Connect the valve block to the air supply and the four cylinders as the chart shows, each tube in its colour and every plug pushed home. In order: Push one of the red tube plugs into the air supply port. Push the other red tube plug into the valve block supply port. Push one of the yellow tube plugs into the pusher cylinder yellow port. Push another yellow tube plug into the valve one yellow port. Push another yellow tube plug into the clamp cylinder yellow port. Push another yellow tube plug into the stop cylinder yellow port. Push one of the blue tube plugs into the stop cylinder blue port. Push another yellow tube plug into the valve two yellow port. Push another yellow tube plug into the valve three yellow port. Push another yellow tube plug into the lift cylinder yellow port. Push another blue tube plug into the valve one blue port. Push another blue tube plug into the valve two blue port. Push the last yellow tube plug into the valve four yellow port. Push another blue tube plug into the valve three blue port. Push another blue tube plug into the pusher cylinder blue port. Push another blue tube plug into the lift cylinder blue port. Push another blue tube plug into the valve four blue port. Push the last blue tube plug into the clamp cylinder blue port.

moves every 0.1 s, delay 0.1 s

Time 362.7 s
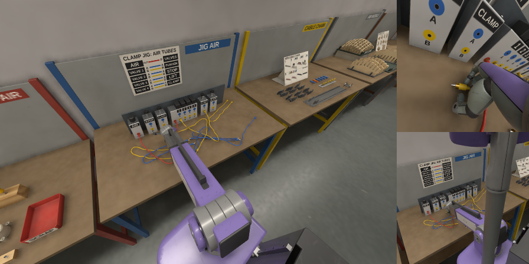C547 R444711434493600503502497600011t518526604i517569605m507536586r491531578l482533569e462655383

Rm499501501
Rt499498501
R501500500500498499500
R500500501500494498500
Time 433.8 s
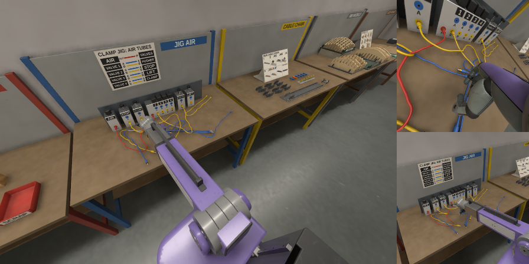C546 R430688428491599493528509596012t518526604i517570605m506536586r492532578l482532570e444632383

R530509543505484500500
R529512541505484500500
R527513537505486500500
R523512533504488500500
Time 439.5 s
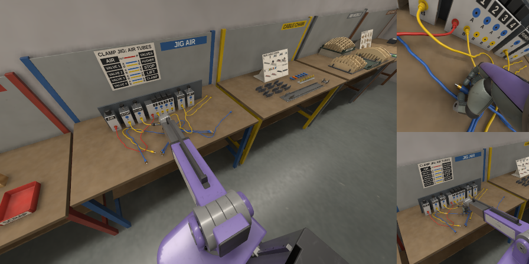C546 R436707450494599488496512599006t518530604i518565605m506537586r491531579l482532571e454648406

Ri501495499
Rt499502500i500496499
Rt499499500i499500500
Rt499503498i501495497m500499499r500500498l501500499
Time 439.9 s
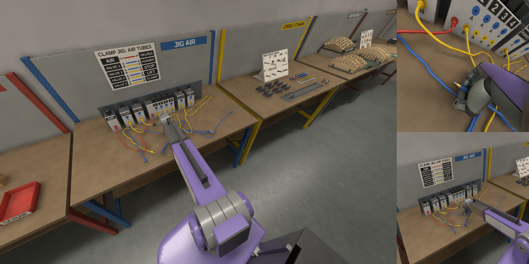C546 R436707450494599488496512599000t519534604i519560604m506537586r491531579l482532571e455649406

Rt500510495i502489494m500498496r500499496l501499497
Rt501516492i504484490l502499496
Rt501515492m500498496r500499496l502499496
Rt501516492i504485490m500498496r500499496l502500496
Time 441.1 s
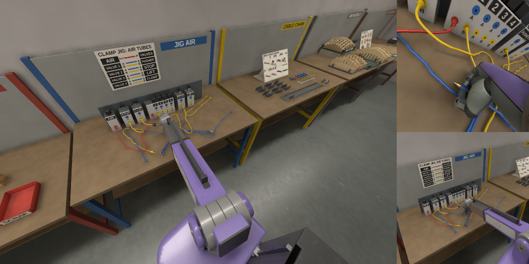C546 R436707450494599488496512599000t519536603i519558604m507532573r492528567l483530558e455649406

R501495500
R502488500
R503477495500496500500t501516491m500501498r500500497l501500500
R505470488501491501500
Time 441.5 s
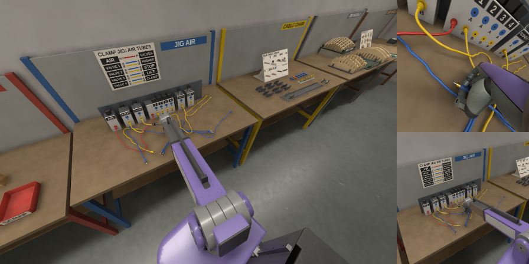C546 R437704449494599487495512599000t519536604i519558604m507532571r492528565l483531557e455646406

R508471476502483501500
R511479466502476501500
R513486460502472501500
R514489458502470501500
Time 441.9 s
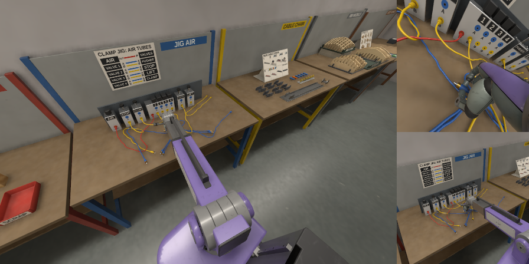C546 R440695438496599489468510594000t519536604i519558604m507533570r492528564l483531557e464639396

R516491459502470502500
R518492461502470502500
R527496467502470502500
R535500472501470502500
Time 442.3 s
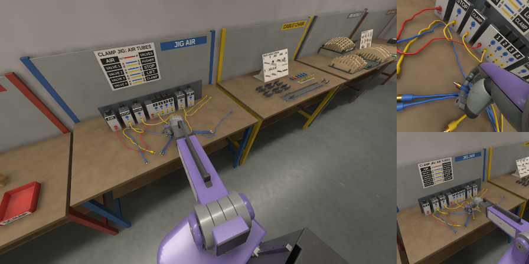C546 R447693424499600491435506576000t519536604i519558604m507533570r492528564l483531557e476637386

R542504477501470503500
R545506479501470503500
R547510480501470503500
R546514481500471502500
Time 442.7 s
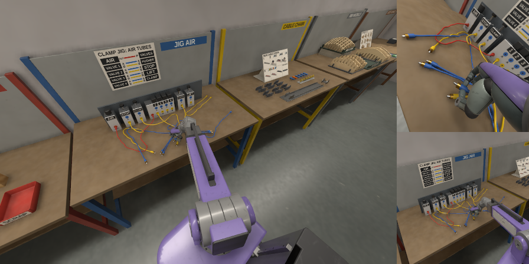C546 R462695416498600493411502546000t518536604i519558604m507533570r492528564l483531557e494639385

R536521484499476502500
R525527488499483501500
R513527494
R505523498
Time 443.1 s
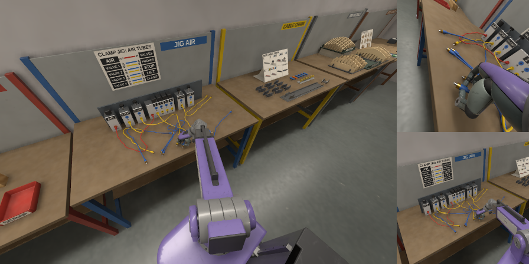C546 R472704411498600493403500523000t518536604i519558604m507533570r492528564l483531557e504647387

R501513500
hold
hold
hold
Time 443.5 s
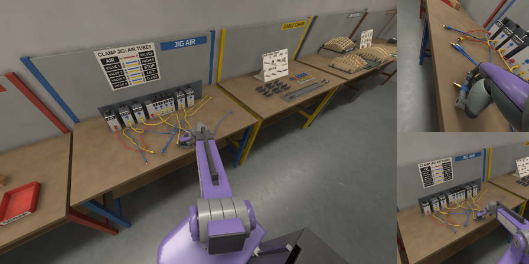C546 R473707411498600492403500523000t518536604i519558604m507533570r492528564l483531557e504650388

hold
hold
hold
hold
hold
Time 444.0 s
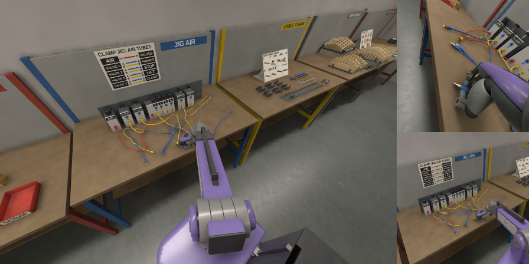C546 R473707411498600492403500523000t518536604i519558604m507533570r492528564l483531557e504650388

Rt501511494i502489493
Rt500503499i500497499r500500499
R500499500t500499500i499500500r500500501l501500500
Ri499500500r499500500l499500500
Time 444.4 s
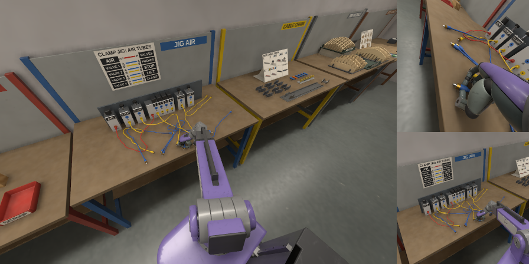C546 R473707411498600492403500523000t517536604i519560605m507533570r493528565l483531557e504650388

Rt501499499i500500499r500500499l499500500
Rt501498500i500500499r500500499l500500501
Rt501496500i499503500l501500500
Rt500492501i498507501m500501507r500501504l500501504
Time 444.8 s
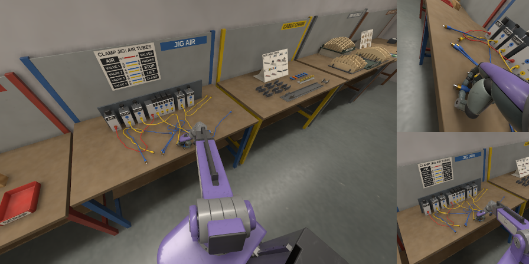C546 R473707411498600492403500523000t518533604i519561605m507533570r492528565l483530557e504650388

Rt499490500i498510500r499501505l500500505
Rt500494500i499507500m500502508l500501510
Rt500499499i500502500m500500508r499502508l500500505
Rm500501507
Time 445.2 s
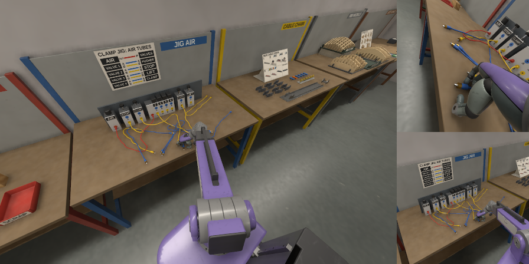C546 R473707411498600492403500523013t518525604i517570605m507534579r492529572l482531564e504650388

Rm499502507r500502506l500500505
R501499500l500502506
R501496500
R501490500m500501502l500501502
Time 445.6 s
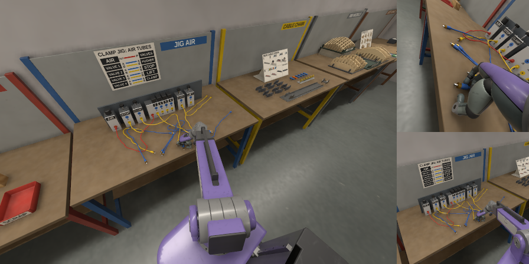C546 R473707411498600492403500523012t518526604i518570605m506536586r492531578l482532569e504650388

R501483501l500500501
R501475504l500500501
R501470509
R502469514
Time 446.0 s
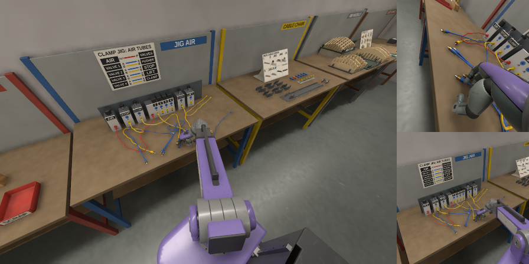C546 R473699412498600493403500523012t518526604i518570605m506536587r492532578l482532570e504643389

R503474517
R504486517500499500500
R504495514
R502500508
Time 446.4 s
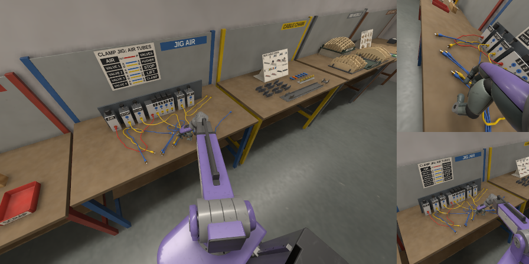C546 R474692419499600492403500522012t518526604i518570605m506536587r492532578l482532570e505638395

R501500503
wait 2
B501500500
B508499500
B521498500
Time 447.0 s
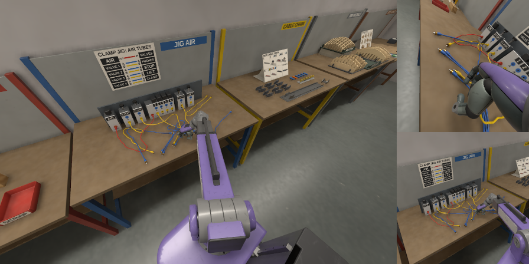C546 R474692420499600493403500522012t518526604i518570605m506536587r492532578l482532570e504638397

B534497499
B545496499
B553495499
B558495500
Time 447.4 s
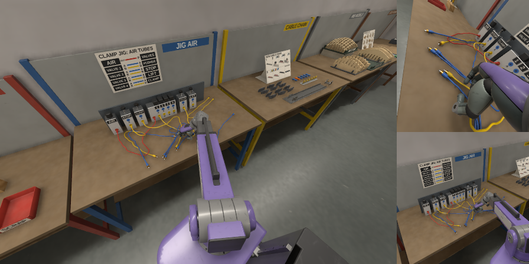C547 R475695420499600493402500520012t518526604i518570605m506536587r492532578l482532570e504640399

B559495499
B557495499
B551495499
B542496500
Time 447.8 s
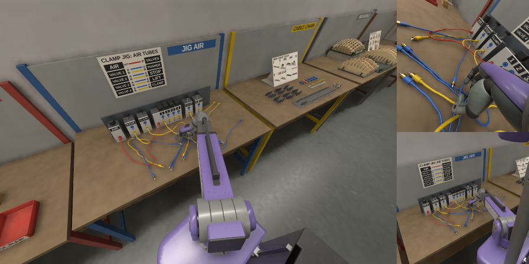C547 R472701421499600492402500522012t518526604i518570605m506536587r492532578l482532570e502646399

B530497500
B516499500
hold
hold
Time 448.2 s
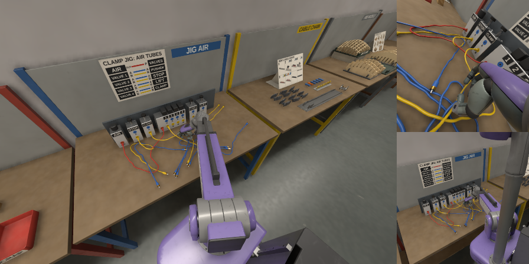C547 R476698418499600492402500522012t518526604i518570605m506536587r492532578l482532570e506643394

hold
hold
R498500499500495500500
R497499496500488499500
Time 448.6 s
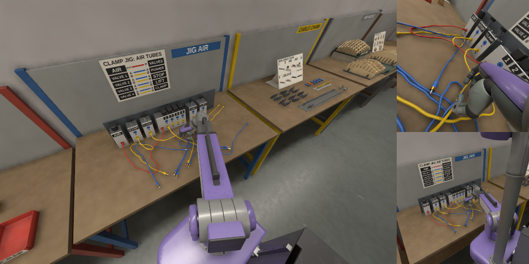C547 R475698418499600492402500522012t518526604i518570605m506536587r492532578l482532570e506643395

R495499494500481499500
R493499493500476498500
R492499492500472498500
R491499492500470498500
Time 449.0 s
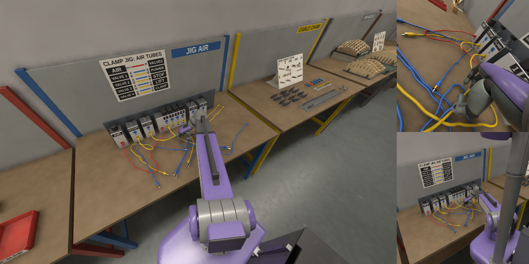C547 R473698416502600493400502497012t518526604i518570605m506536587r492532578l482532570e501643401

R490498491500469499500
R490499491500470498500
R490499491500470498500
R491499491501469498500
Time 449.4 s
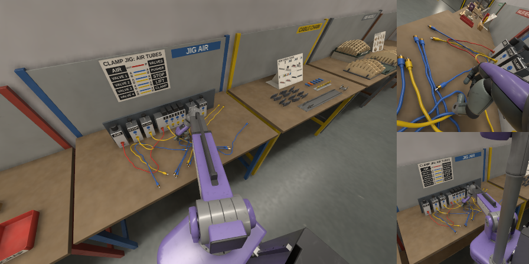C547 R470697413507600496409505459012t518526604i518570605m506536587r492532578l482532570e493642406

R491499491501469499500
R490500491501469499500
R490501491501470498500
R491502491501470498500
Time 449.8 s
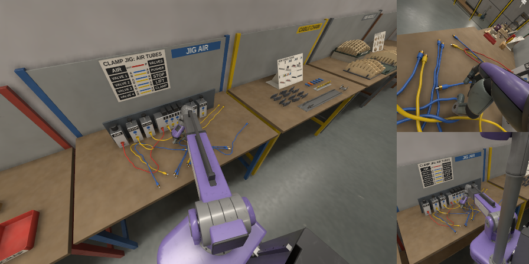C547 R466697410509600501433507426012t518526604i518570605m506536587r492532578l482532570e482642409

R491503491501470499500
R491504491501470499500
R492504491502470499500
R492503491502470499500
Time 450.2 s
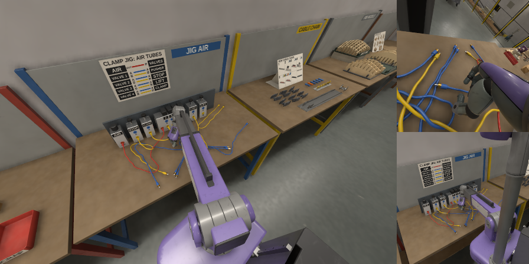C547 R463699407510599506466509406012t518526604i518569605m506536587r492532578l482532570e470643407

R492503492502473500500
R493502493501477500500
R495502494501483500500
R497501496501487500500
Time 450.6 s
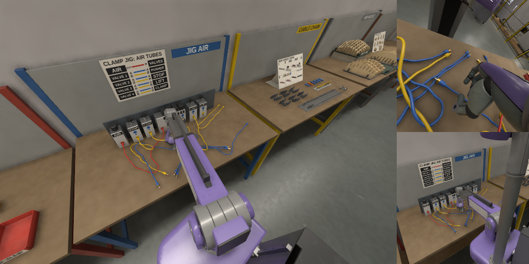C547 R460700405507599511499512401012t518526604i518569605m506536587r492532578l482532570e462644403

hold
R500500499500497500500
hold
hold
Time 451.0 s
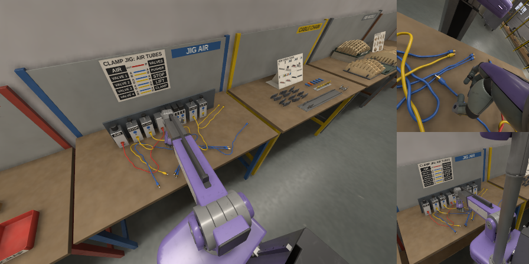C547 R459701404506599512508512401012t518526604i518569605m506536587r492532578l482532570e460644402

hold
R500490499
R500481499
R501476500
R501479500
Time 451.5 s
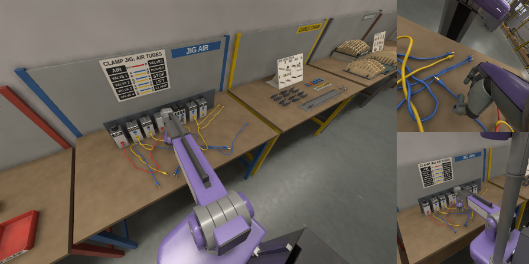C547 R459695404506599513508512401012t518526604i518569605m506536587r492532578l482532570e460639402

R501487500
hold
hold
hold
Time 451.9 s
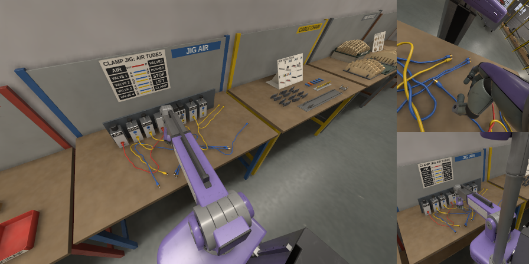C547 R459692404506599512508512401012t518526604i518569605m506536587r492532578l482532570e460637402

hold
R501499500 B500499500
B499491500
B496477500
B493461500
B491450500
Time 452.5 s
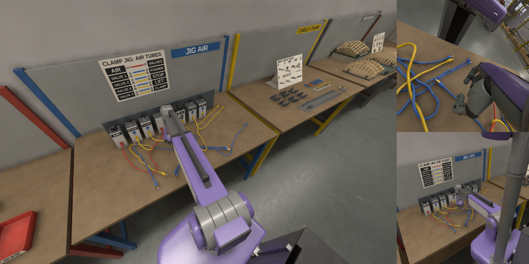C547 R463692406506599513508512401012t518526604i518569605m506536587r492532578l482532570e467637406

B491446500
B492450500
B493460500
B495473500
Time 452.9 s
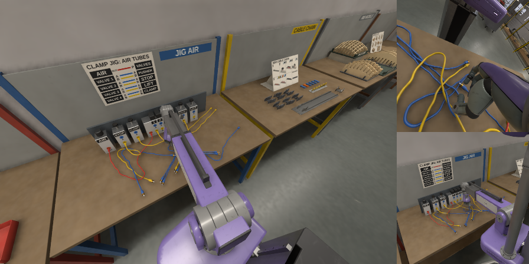C547 R464690402506599512509512401012t518526604i518569605m506536587r492532578l482532570e467635401

hold
hold
hold
hold
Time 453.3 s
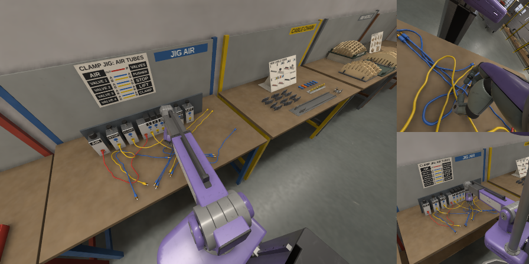C547 R459688403506599512509512401012t518526604i518569605m506536587r492532578l482532570e461633401

hold
hold
hold
R494501495499501500500
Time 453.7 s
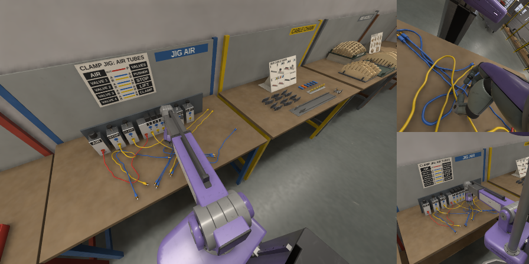C547 R460688403506599512509512401012t518526604i518569605m506536587r492532578l482532570e462633401

R486503490498503500500
R476506484497504500500
R470508480496506500500
R466510477495507500500
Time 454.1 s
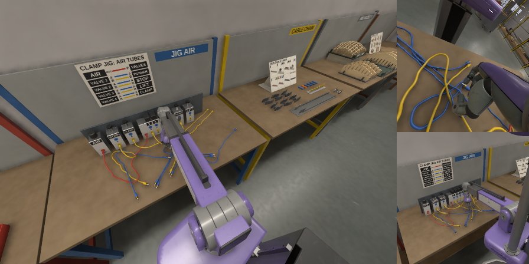C547 R453690398507599509504509400012t518526604i518569605m506536587r492532578l482532570e456635399

R466511476495507500500
R469511478495506500500
R473510481496505501500
R479509486496504501500
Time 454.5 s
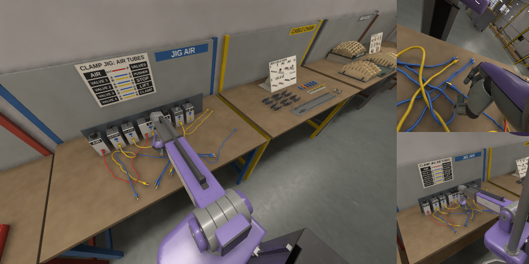C547 R441694390508600503496503400012t518526604i518569605m506536587r492532578l482532570e447640395

R485507489497503501500
R492504494
hold
hold
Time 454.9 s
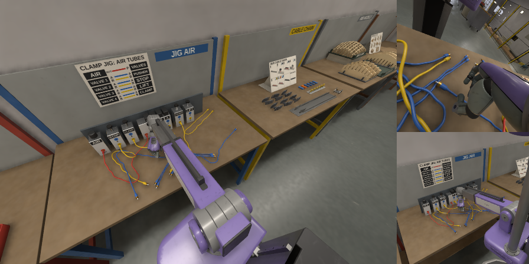C547 R437696387507600500494500400012t518526604i518569605m506536587r492532578l482532570e444642394

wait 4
R502499500
hold
hold
hold
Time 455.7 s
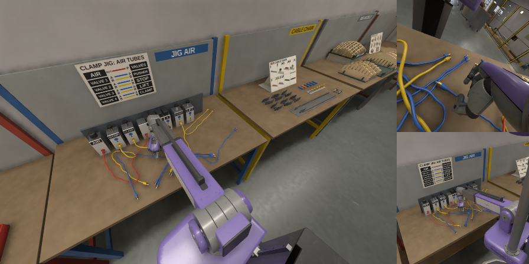C547 R437696387507600500494500400012t518526604i518569605m506536587r492532578l482532570e445642394

R501500500
R506505499502501500500
R512510498505501500500
R519515497508501499500
R521517497509501499500
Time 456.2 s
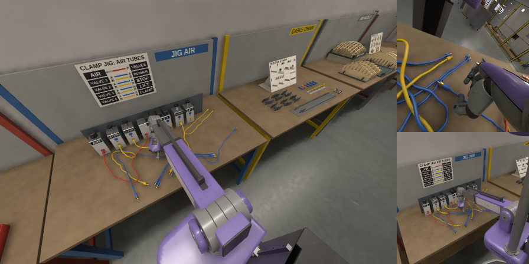C547 R439699387507600503493504400012t518526604i518569605m506536587r492532578l482532570e448644391

R518519497507501499500
R513517498504501500500
R507515499
R504511500501500500500
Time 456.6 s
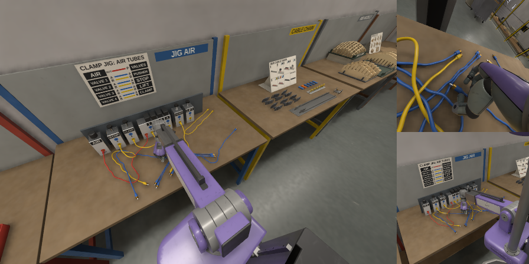C547 R445706387508599511491512401012t518526604i518569605m506536587r492532578l482532570e453648388

R502507500
hold
hold
R501501500
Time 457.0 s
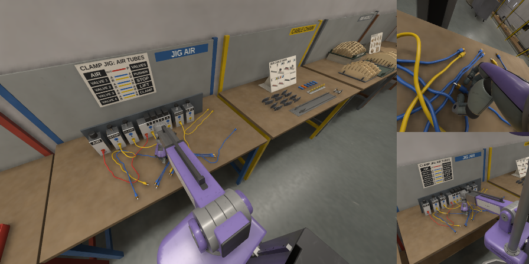C547 R446708387508599512492512401011t518526604i518569604m506536587r492532578l482532570e453649388

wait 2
R500502500t500503500i500498501
R499503500t500505500i500496500
R499504501
Rt500504500i500496501
